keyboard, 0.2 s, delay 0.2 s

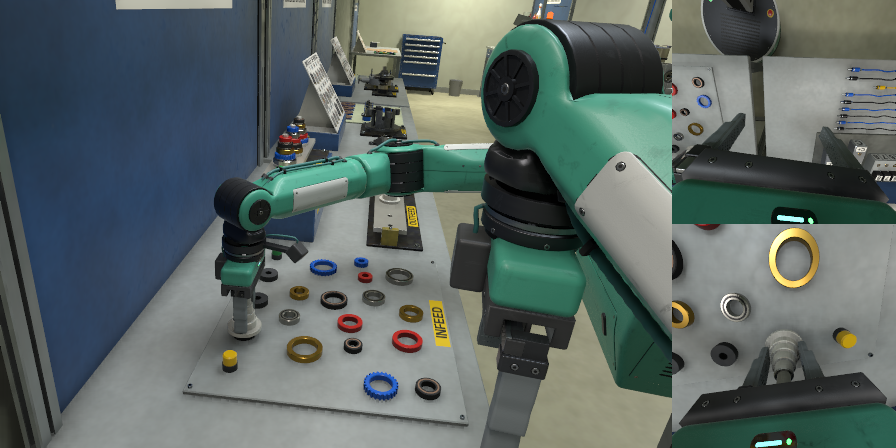R -124 502 726, 0 100 0, -8 0 -100, 41. L 133 244 292, 0 100 1, -24 1 -97, 110. Camera 537, 3 40 92, 100 -7 0

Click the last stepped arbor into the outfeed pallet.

R> r17 w1 x10
